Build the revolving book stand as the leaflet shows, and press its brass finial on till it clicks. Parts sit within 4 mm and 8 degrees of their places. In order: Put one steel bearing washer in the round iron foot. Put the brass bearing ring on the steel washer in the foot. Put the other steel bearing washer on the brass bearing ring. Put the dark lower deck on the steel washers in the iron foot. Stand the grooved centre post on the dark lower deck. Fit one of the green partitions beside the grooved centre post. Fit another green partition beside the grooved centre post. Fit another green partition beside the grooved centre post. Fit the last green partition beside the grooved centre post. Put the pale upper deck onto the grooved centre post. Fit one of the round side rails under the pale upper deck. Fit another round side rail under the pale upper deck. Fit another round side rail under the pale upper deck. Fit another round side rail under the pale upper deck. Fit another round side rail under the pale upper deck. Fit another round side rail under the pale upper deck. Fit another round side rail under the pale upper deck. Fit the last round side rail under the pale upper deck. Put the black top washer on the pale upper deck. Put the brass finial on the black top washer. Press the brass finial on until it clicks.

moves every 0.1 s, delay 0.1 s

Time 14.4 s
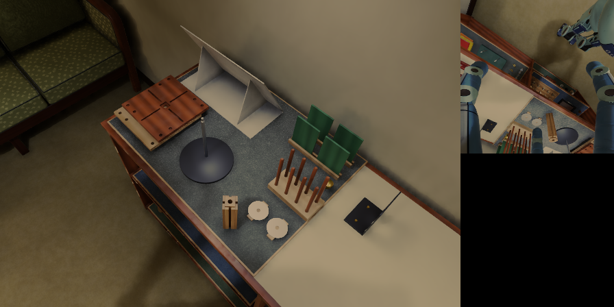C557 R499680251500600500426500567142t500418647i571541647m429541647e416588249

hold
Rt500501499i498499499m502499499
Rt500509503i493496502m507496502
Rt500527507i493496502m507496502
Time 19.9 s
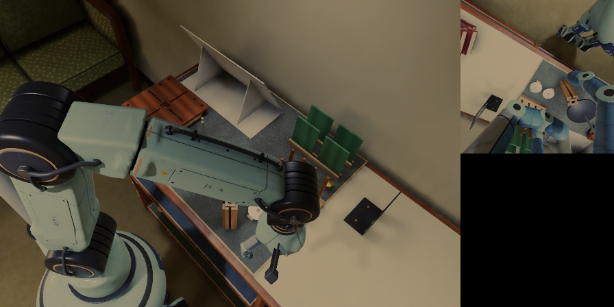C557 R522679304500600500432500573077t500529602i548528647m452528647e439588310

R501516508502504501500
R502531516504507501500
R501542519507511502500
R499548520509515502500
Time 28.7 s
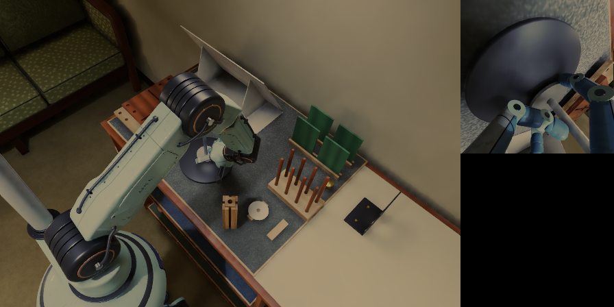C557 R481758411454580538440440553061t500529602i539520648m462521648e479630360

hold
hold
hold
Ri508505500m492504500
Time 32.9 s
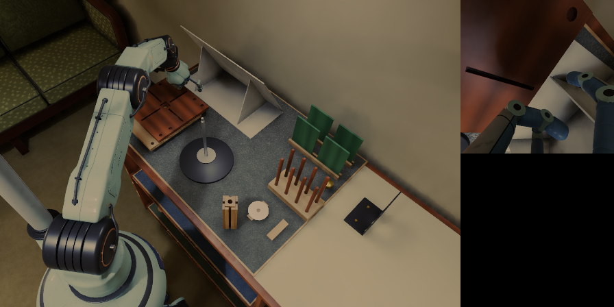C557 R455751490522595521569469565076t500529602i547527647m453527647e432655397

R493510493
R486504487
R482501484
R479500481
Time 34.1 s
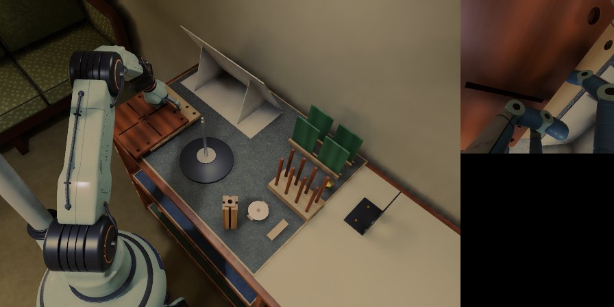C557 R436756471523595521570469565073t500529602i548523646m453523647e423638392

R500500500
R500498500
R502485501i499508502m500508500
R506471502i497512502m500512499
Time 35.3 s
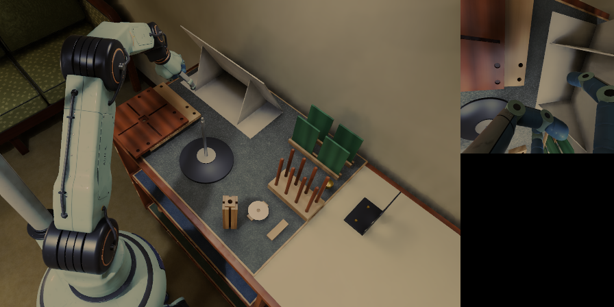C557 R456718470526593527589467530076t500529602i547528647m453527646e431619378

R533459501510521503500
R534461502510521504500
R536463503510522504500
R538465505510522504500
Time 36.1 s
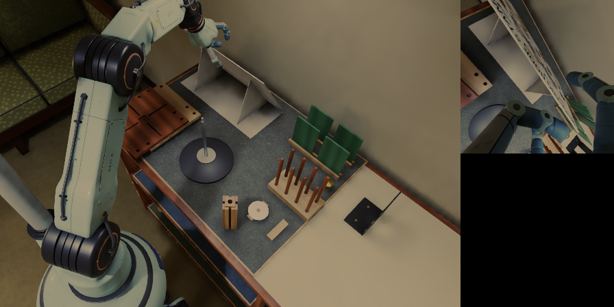C557 R489688474534588534590480461076t500529602i547527647m453527646e441614371

R550489511510518503500
R551494510510517503500
R551498510509515503500
R549501508508513502500
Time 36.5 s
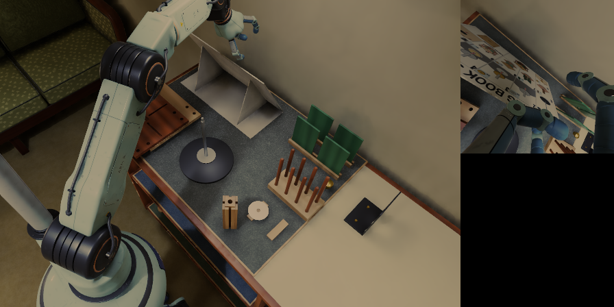C557 R513683479539584538576494435076t500529602i547527647m453527646e453625377

R541504507507510501500
R529503505505506500500
R515502503
R505501501501501500500
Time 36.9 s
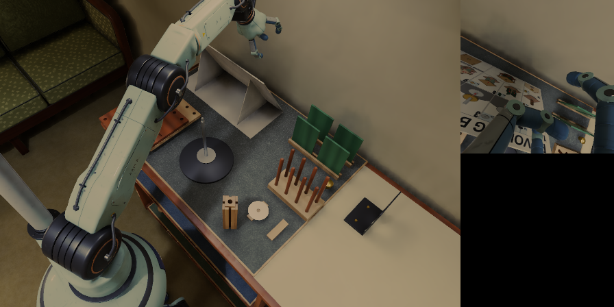C557 R526684481542582539569500427076t500529602i547527647m453527646e459634380

hold
hold
R484497499499497496500
R468494497497493492500
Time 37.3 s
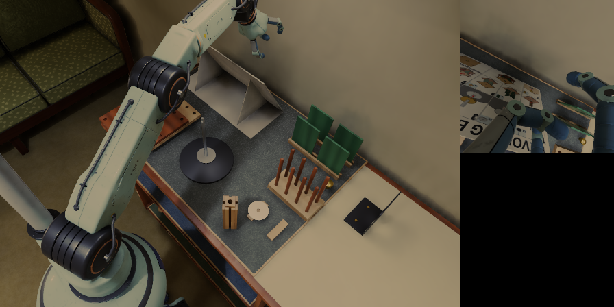C557 R526685481542582539569500427076t500529602i547527647m453527646e459636380

R455493494495490489500
R450498492493489486500
R448501489493487484500
R448505487492486483500
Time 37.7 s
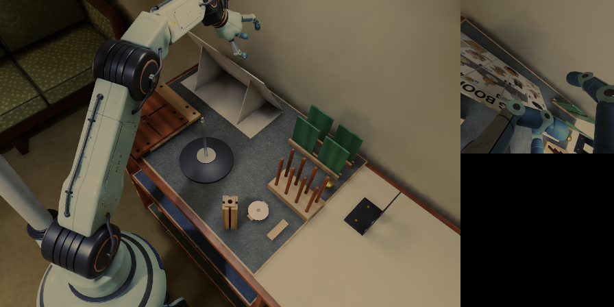C557 R507683479551576540577481440076t500529602i547527647m453527646e448620374

R450509484492485482500
R451513483492485481500
R453516481491484481500
R454519480490483480500
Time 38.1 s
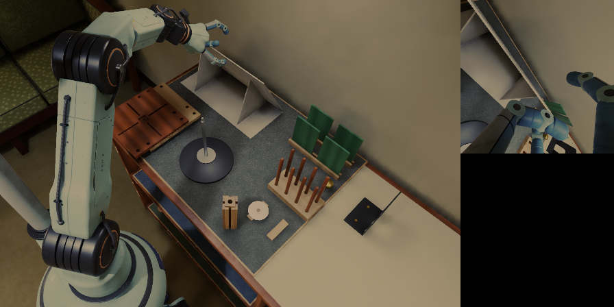C557 R485687472561565545580453462076t500529602i547527647m453527646e435608366

R455521478490482479500
R457523478490482478500
R459524478491482478500
R459525477490482478500
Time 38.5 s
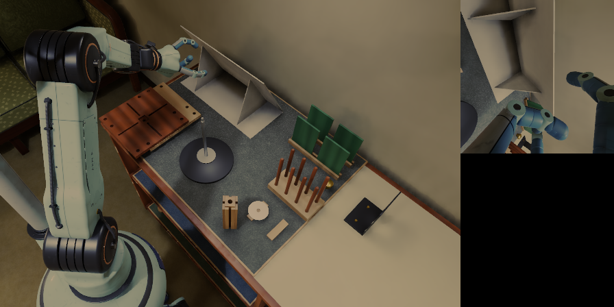C557 R464697460566550556563423494076t500529602i547527647m453527646e424604363

R459525477490481478500
R460525477490481478500
R460525477491482478500
R460526477491482477500
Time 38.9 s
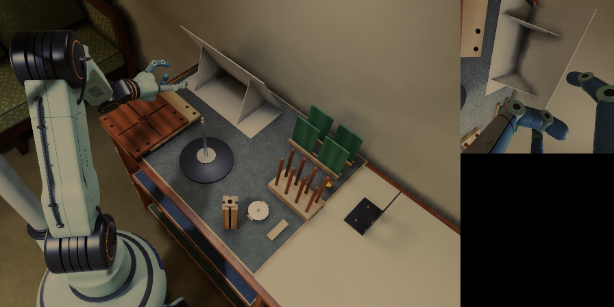C557 R448706452564539566537409518076t500529602i547527647m453527646e418606365

R459526477491482477500
R459525476490482478500
R459525476490482479500
R460526476491483480500
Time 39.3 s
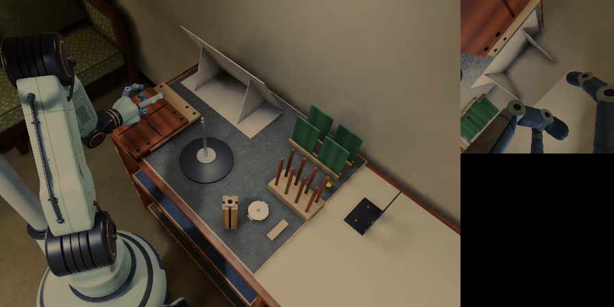C557 R428718440553528580492408538076t500529602i547527647m453527646e404615374

R460527477492483480500
R461527478492484481500
R462529479492485482500
R463532479493486483500
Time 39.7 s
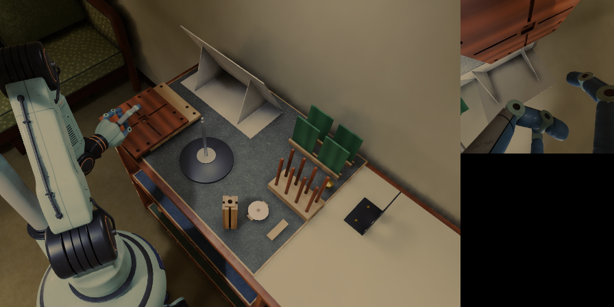C557 R413728431542525587461418542076t500529602i547527647m453527646e393624378

R466536482493487485500
R471538487494488486500
R482535493495490489500
R492528499497494493500
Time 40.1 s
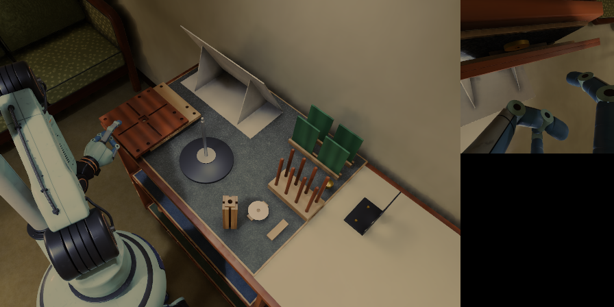C557 R398745424530525592434435539076t500529602i547527647m453527646e376644383

R498516500498497497500
hold
hold
R501500500500500500500
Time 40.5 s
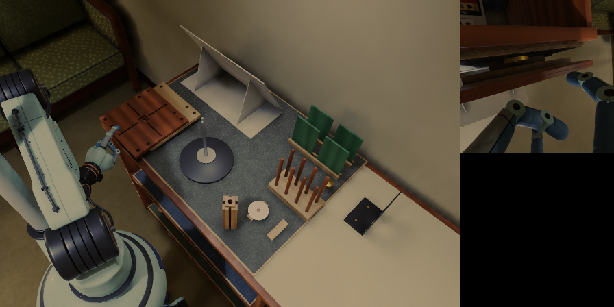C557 R398749424528526592432438538076t500529602i547527647m453527646e376648384

hold
R499500500500501501500
R494500499499506506500
R490501498497512512500
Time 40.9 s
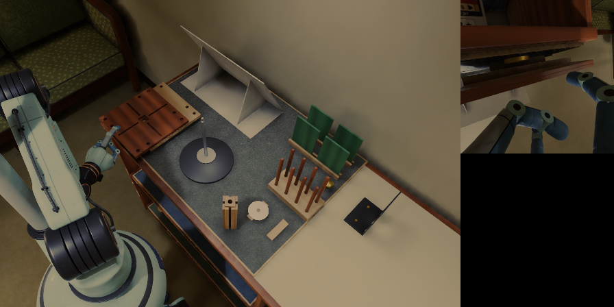C557 R397750424530527591435436541076t500529602i547527647m453527646e374647383

R488501497496517518500
R487501497495520521500
R488501498494521521500
R489501498494522522500
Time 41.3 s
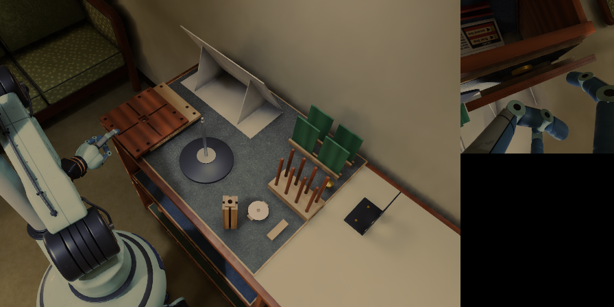C557 R392751423544544578470425559076t500529602i547527647m453527646e371636375

R489501499494522522500
R490502500495521522500
R491503500495521522500
R492505501494521522500
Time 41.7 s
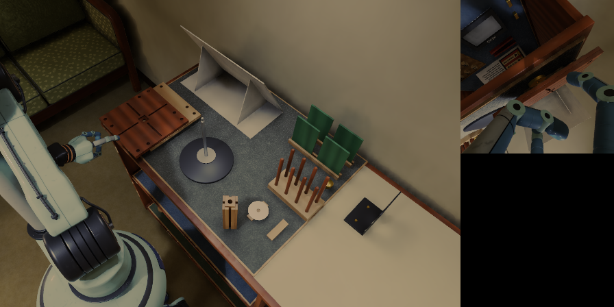C557 R388752422549562562510426566076t500529602i547527647m453527646e373629371

R492506502494521522500
R493508502495521521500
R494508502496517517500
R495506502497512513500
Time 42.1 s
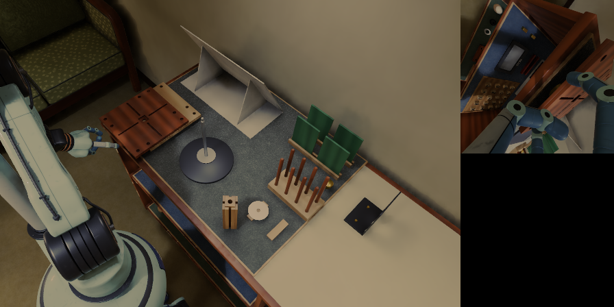C557 R384755422543580542552440562076t500529602i547527647m453527646e379624371

R497503501498506507500
hold
hold
R507507504500500500500
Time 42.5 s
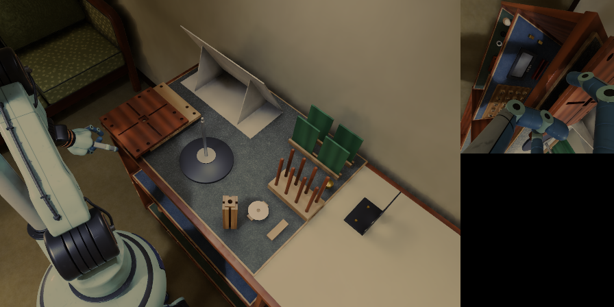C557 R383757422539585537561447558076t500529602i547527647m453527646e382624372

R513512509
R514509512
R514504512500501500500
R515500513
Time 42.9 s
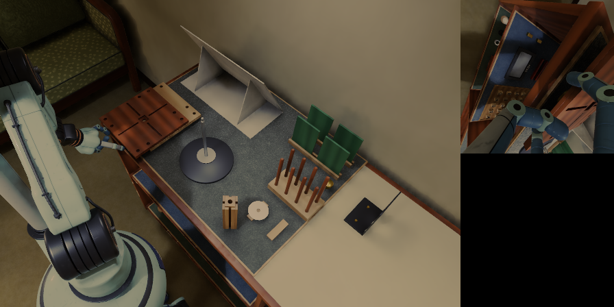C557 R388760426539585536562447558076t500529602i547527647m453527646e384626376

R517499516
R519500517i501503500m500503501
R519500518i501505500m500504501
R519500517i502506499m500506500
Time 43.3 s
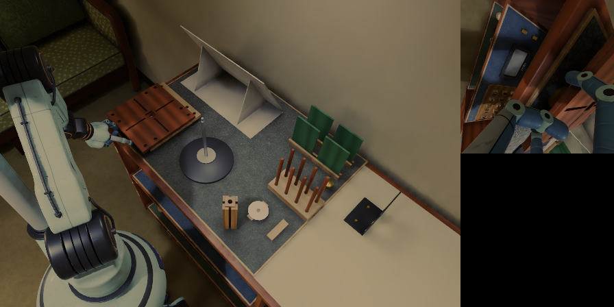C557 R395760432539585536562447558075t500529602i547526647m453526647e389627379

R519499517i502506499
R519499517
R519499517m500504499
R518499517i501504501m499504499
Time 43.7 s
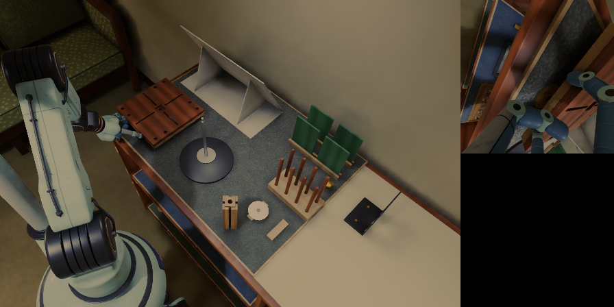C557 R404760440539585536562447558076t500529602i547528646m454527647e397629383

R516500515m498504499
R509500509m496503499
R504499504i500503500m496503500
Rm496501501
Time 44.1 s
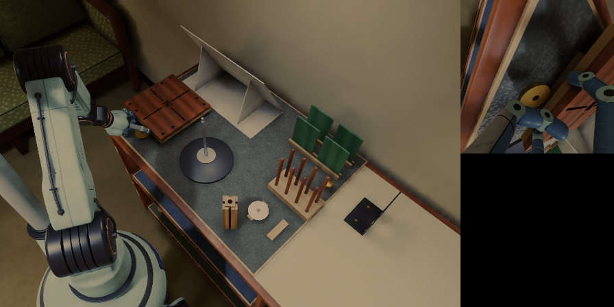C557 R408760445539585536562447558077t500529602i547528647m453528646e400630384

Ri499502500m496501502
R499499499i499502499m498500502
R494493493500498499500i499501499m500501502
R491487487500496496500m503501501
R501488489500491490500i501499500m503500500
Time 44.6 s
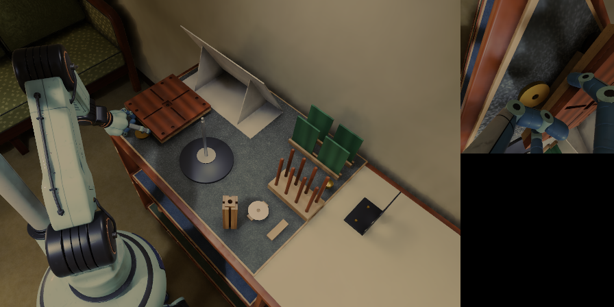C557 R407758443539584537560446559078t500529602i546529646m450528648e398627382

R514492495500487485500m502499498
R519498501500488486500
R517501504500491490500i500499500
R510502503500495494500
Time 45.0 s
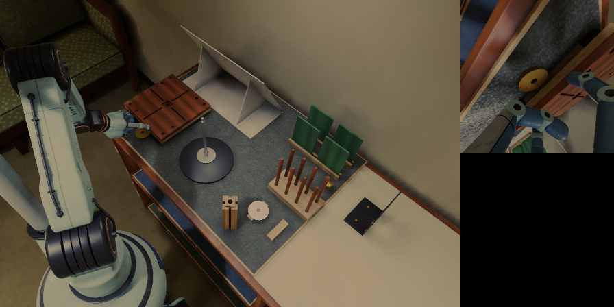C557 R412755441547577543541438567076t500529602i547528646m453527647e398627382

hold
hold
hold
Ri490494500m491505500
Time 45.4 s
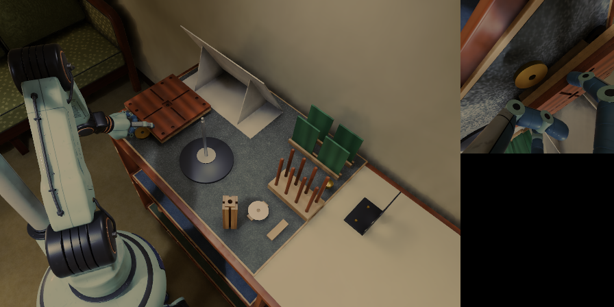C557 R414756442549575546535436568076t500529602i547527646m453527646e398628383

Ri489493502m492505501
Ri493496503m483510497
Ri493496503m482510495
Ri493496503m483510495
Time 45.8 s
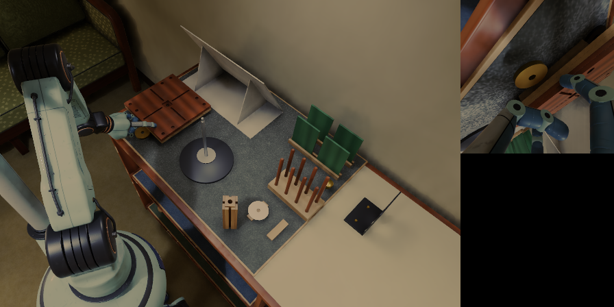C557 R414756442549575546535436568081t500529602i537522649m437536645e398628383

Ri491495502m488507496
Ri489494500m491505497
Ri487493499m493504497
Ri487493498m494504498
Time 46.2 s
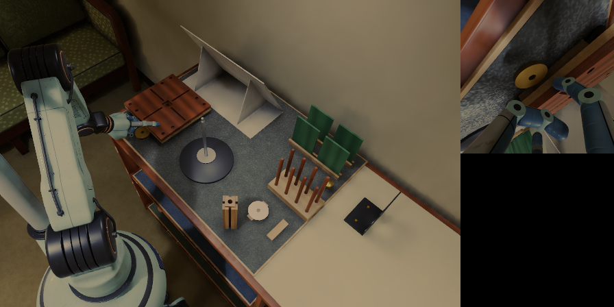C557 R414756442549575546535436568082t500529602i525515650m423544640e398628383

Ri488493498m494503498
Ri488493497m495503498
Ri491494497m495503497
Rm497502499
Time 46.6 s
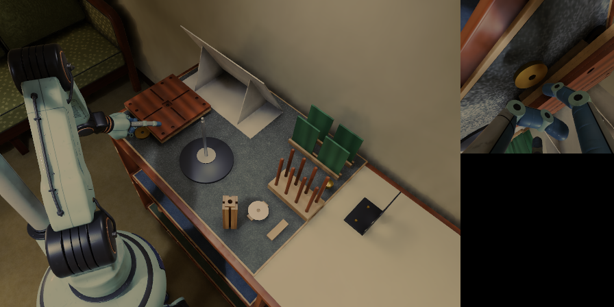C557 R414756442549575546535436568076t500529602i511507647m417548638e398628383

Ri497498499m495503497
Rm495502498
Rm496502497
hold
Rm499501499
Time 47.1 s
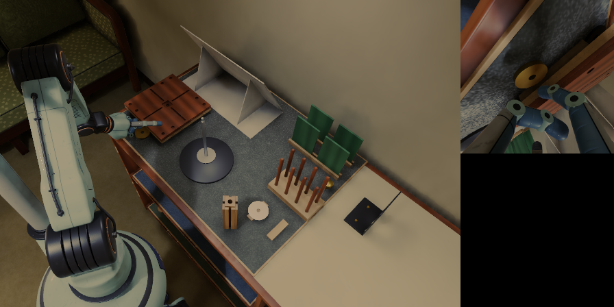C557 R414756442549575546535436568079t500529602i509505646m410552634e398628383

hold
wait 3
R502509499
R503517498
R502517498
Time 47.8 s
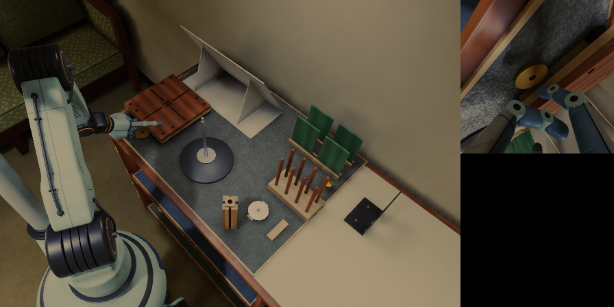C557 R415757442549575546535436568080t500529602i509505646m409552634e398629384

R499512498
R496507495
R493502493
R492501491
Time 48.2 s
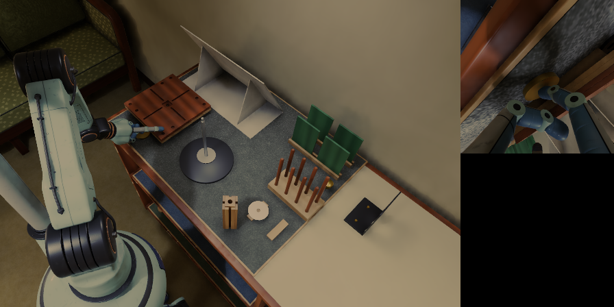C557 R414762440549574546535436568080t500529602i508507647m410552634e396633386

R492500492i501496500
R492500492i502494500
R493500492i502492499
R496501495i502491499
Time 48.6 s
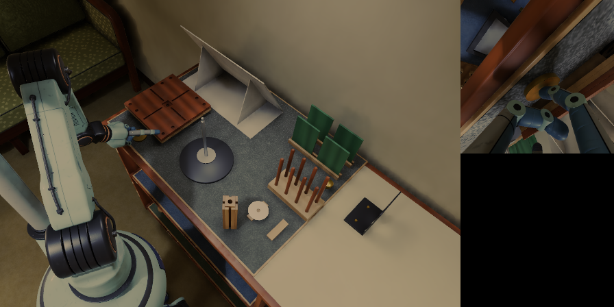C557 R411762437549574546535436568080t500529602i508506647m410552634e394632384

Ri502491498
R500501500500500500500
hold
Ri502493499
